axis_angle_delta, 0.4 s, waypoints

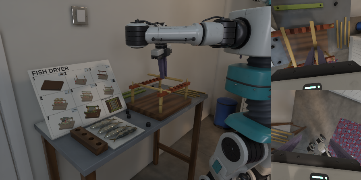R 340 -272 263, 0 0 -100, -77 -64 0, 128. L 385 309 176, 11 -18 -98, 51 -84 21, 14. Base. Camera -530 732 412, 92 -25 -31, -27 -96 0

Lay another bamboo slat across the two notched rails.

right position: 0.0 0.1 0.0; rotation: -0.91 -0.24 0.33 0.4
left position: -4.2 7.2 -1.0; rotation: -0.88 -0.46 0.09 4.6; gripper: 0.0
base: 0.1 0.0 0.0
